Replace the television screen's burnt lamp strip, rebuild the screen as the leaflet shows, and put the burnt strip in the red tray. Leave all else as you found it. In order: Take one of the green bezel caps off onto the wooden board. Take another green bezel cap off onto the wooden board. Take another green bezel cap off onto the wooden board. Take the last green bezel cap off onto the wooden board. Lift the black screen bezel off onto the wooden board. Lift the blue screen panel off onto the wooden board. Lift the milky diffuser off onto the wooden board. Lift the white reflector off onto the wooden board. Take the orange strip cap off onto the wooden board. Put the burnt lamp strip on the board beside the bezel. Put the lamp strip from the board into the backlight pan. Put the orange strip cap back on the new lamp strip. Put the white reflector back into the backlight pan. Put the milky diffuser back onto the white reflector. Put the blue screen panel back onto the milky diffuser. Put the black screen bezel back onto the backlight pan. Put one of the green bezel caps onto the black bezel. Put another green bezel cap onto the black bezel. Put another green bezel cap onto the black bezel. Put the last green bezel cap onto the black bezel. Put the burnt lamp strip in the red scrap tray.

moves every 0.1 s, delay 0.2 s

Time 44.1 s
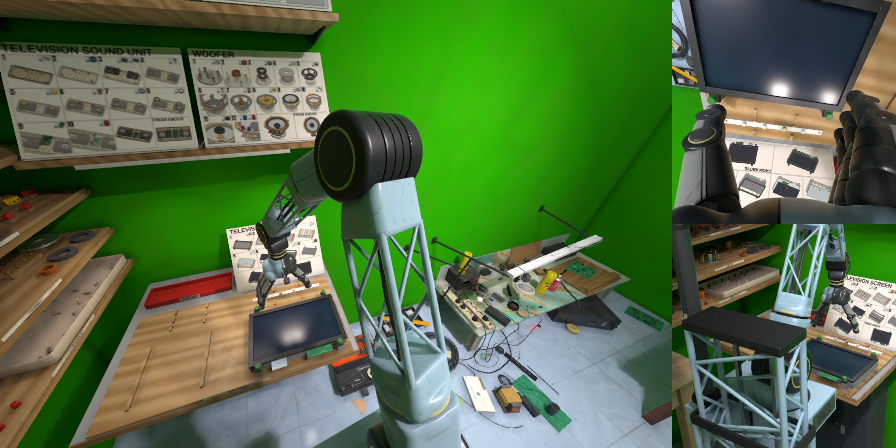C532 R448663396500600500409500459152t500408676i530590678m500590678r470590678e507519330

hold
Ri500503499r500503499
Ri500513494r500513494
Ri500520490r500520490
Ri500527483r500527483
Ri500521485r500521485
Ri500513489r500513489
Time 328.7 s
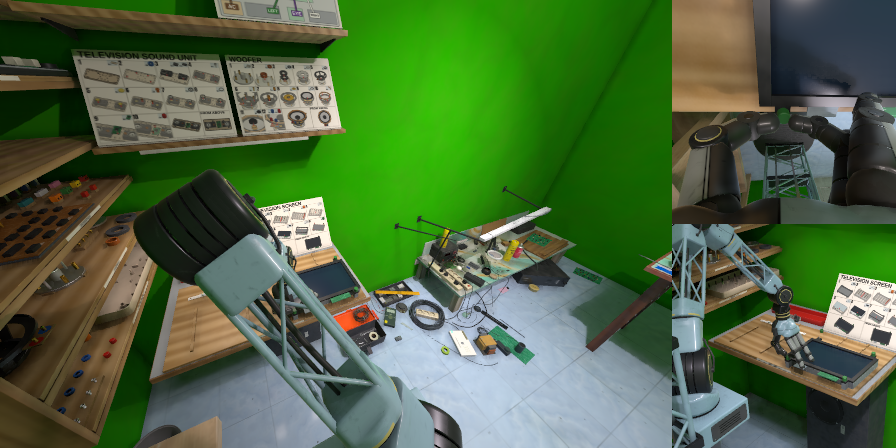C532 R454690395508600504591491540010t500482658i530603674m500516660r470598675e455537313

Rt500505497i500507495m500489494
Rt500503499i500506496m500493497r500503498
Rt500501499i500503498m500497498r500501499
Rt500499500i500499500m500499500r500499500
Rm500501500
Rt500499500r500499501
Rt500498500m500502500
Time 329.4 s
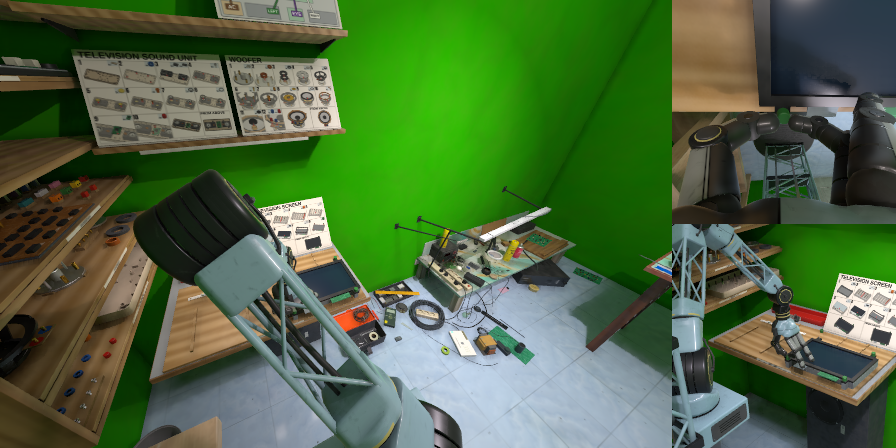C532 R454690395508600504591491540010t500482658i530600675m500516660r470599674e455537313

Rt500497500i500508495m500503500r500503499
R499500500t500495500i500509495m500504500
R499500500t500494501
Rt500494501
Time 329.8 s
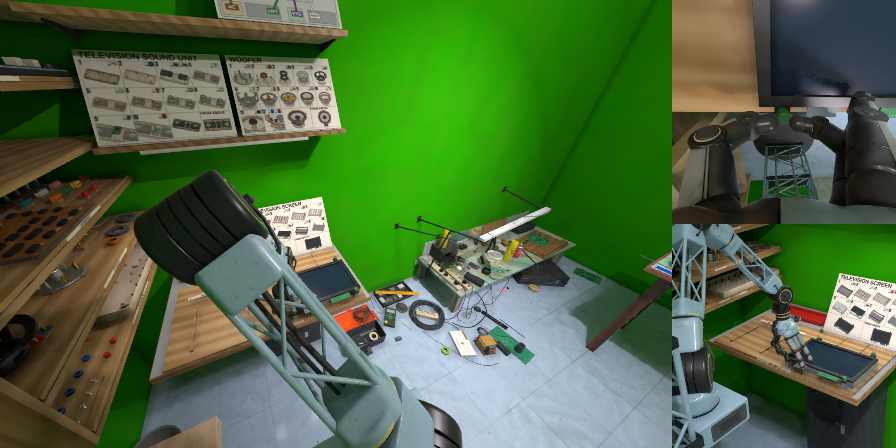C532 R455691395508600503591491540013t500481657i530598676m500518660r470600674e455538313

Rt500494501
R498498500i500502499r500502499
R500496500t500500501i500509494r500512492
R501492500i500507495r500516490
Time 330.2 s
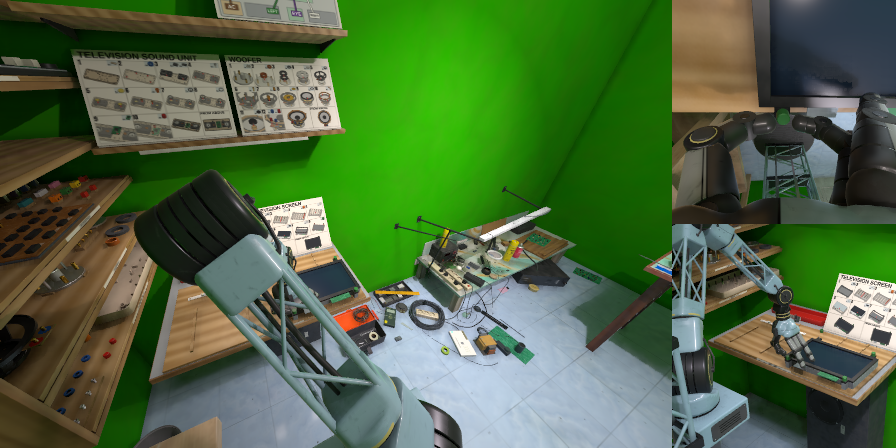C532 R454691395508600504591491540020t500477657i530605672m500520660r470601674e455538313

R500488500t500502500i500513490r500516489
R496486505i500509493r500511491
R491486513r500506494
R484490525
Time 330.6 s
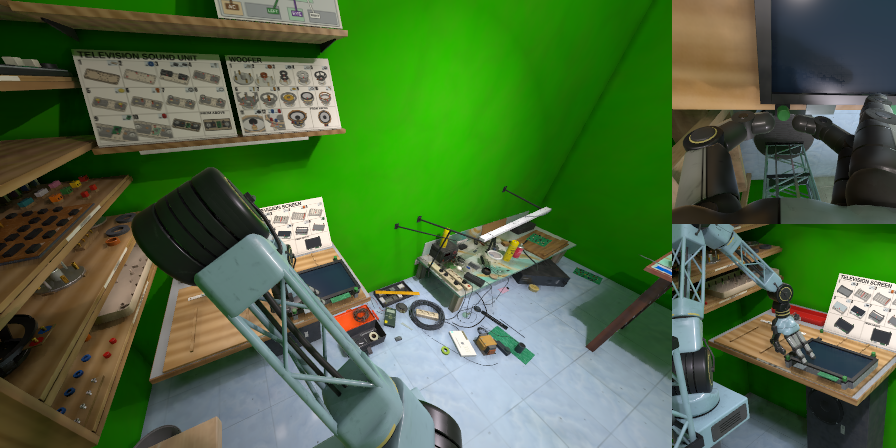C532 R454688395508600503591492540020t500477658i530611668m500520660r470618663e456536312

R478495535i500505496r500503497
R473498541i500505496
R470500544i500505496r500503497
R468500545i500505496
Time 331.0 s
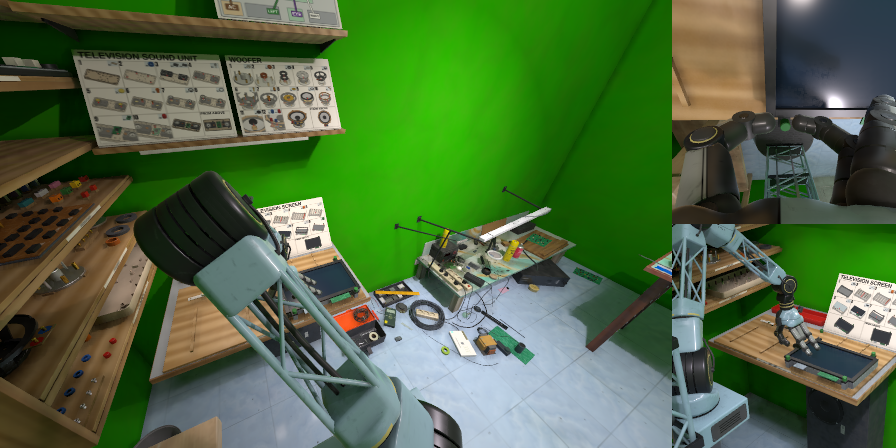C532 R448683405508600503591491540020t500477658i530616664m500520660r470618663e454539315

R468501546i500505495
R469502546i500504496r500506495e486532527
R469502546i500504496e487534528
R469502545i500503497
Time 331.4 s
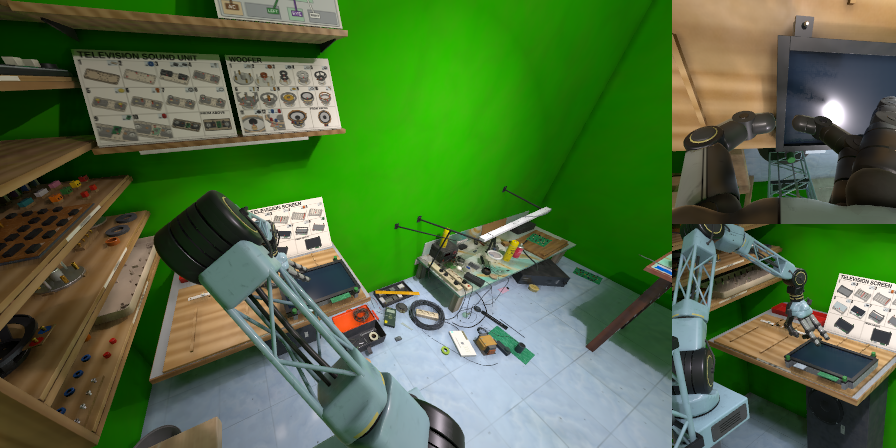C532 R435683423509600503591491540020t500477658i530621660m500520660r470615665e447551326

R470502545i500504496m500499500r500507493
R470502545t500501500i500503497r500505496
R469502545i500503497r500505496
R471504543
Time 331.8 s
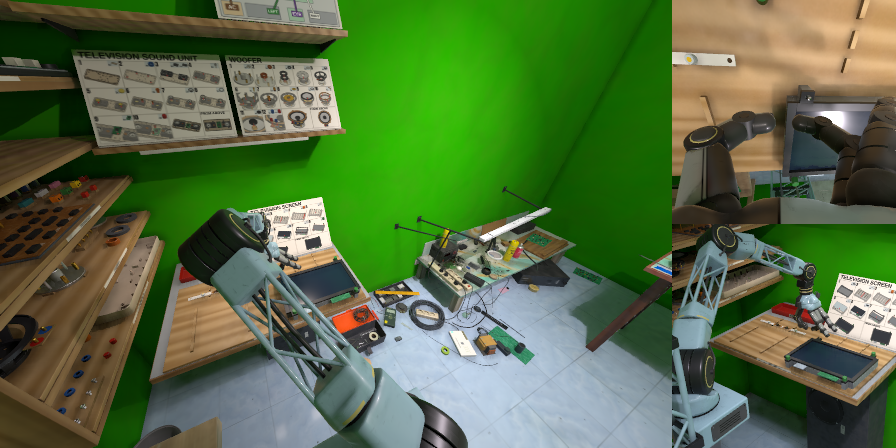C532 R420684445509600503591491540020t500477658i530620661m500520660r470619662e442571343

R474506539i500503497r500504496
R478508534i500503497
R483511527i500506494
R488512519
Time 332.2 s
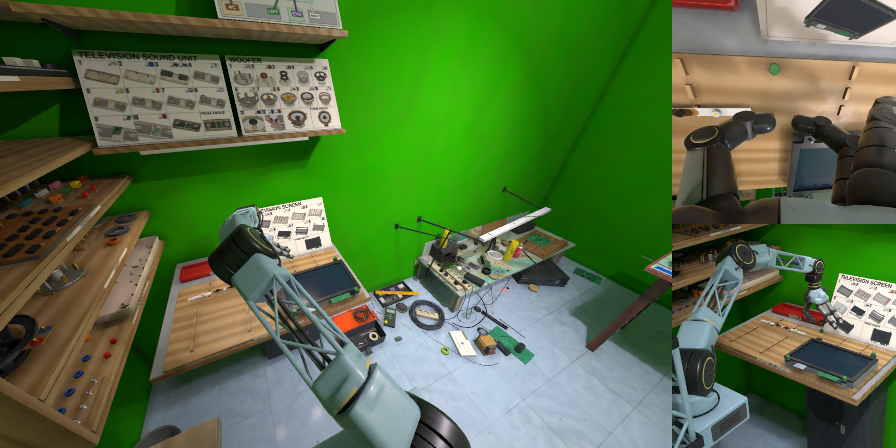C532 R409685460509600503591491540018t500478658i530618663m500520660r470623658e443586354

R493510511
R496506505
R499503502
R500501500
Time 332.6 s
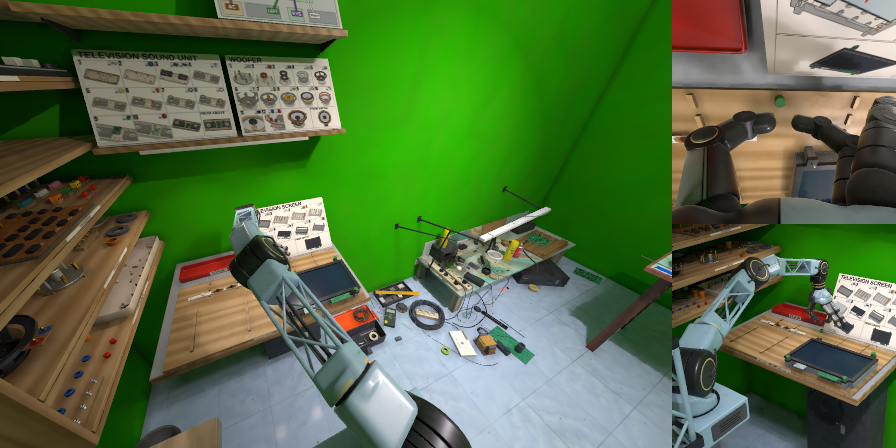C532 R403690469509600503591491540018t500478658i530619662m500520660r470625657e446600364

hold
hold
R500504500
R500509500
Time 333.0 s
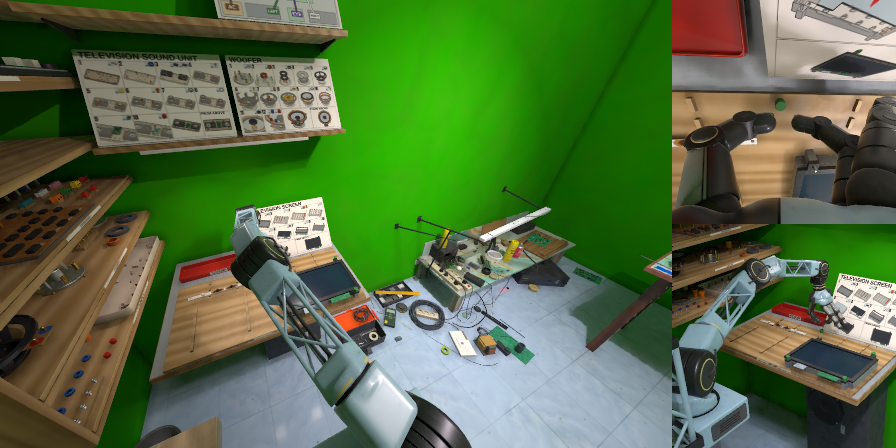C532 R403691469508600503591491540018t500478658i530619662m500520660r470625657e446600364

R500515500
R500517500
R500516500
R500512500
